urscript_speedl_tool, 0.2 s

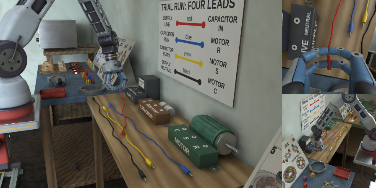R -121 358 1236, 16 97 -21, -85 3 -52, 0, tips 18 -7 131, 18 5 130, -18 9 128, -18 -11 129. Base. Camera 404, 0 29 96, 100 0 0

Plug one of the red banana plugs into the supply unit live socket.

speedl(in_tool([0.045, -0.051, -0.077, 0.36, 1.02, -0.84]), a=5)
rq_move(255)
set_thumb([0.000, 0.000, 0.000])
set_index([0.000, 0.000, 0.000])
set_middle([0.000, 0.000, 0.000])
set_ring([0.000, 0.000, 0.000])
set_base([0.000, 0.000, 0.00])
